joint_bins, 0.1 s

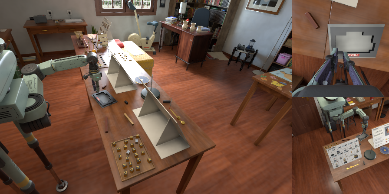R joints -98 100 78 105 -103 -99 -23, 565 333 73, 0 0 -100, 24 -97 0, 15. Torso joints 551. Base. Camera 457 -680 746, 37 71 -60, 90 -42 6

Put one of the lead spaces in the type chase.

128 127 129 129 129 129 127 23 128 128 128 128
